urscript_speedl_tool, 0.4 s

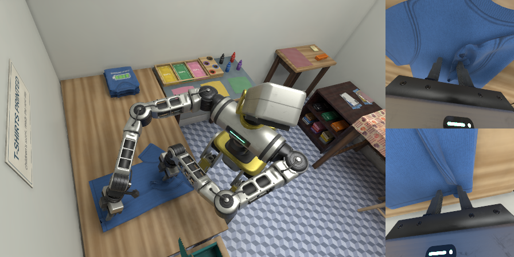R -214 998 295, -28 92 -26, 50 -9 -86, 36. L 3 1001 488, -22 97 -3, 46 7 -89, 36. Base. Camera 1028, 12 78 61, 99 -15 0

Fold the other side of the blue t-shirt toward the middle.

speedl(in_tool([0.001, -0.030, 0.000, 0.29, 0.01, 0.01]), a=5) # right
rq_move(172) # right
speedl(in_tool([0.003, -0.035, 0.002, 0.14, 0.00, 0.01]), a=5) # left
rq_move(172) # left
set_base([0.000, 0.000, 0.000])
